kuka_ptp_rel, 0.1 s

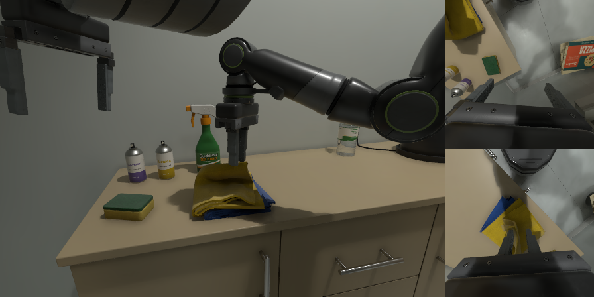R joints 27 -3 88 2 -112 6, 537 -153 123, 2 7 -100, -5 100 7, 26. L joints 58 -5 62 -5 -112 26, 667 102 266, 10 12 -99, -21 97 9, 110. Torso joints 839. Camera 299 244 286, 55 -79 -29, -83 -56 -4

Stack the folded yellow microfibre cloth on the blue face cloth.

R: PTP_REL {A1 -0.45, A2 1.17, A3 1.03, A4 2.04, A5 0.03, A6 4.37}
